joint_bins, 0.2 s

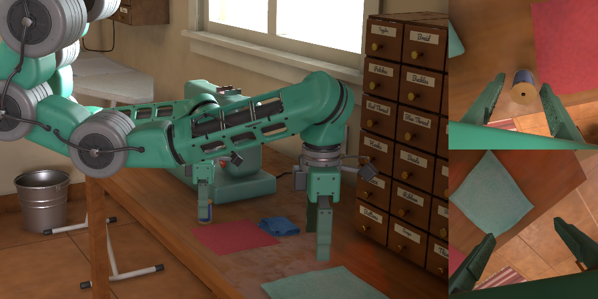R joints 9 -22 77 54 126 139 118, 456 -307 170, 0 0 -100, 0 -100 0, 104. L joints -14 -40 26 113 137 123 147, 260 172 28, -1 0 -100, -6 -100 0, 60. Torso joints 397. Base. Camera 266 -1377 659, 3 96 -29, 100 -3 0

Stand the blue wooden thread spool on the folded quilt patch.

128 128 128 128 128 128 128 255 128 128 127 127 129 126 129 148 128 128 128 128
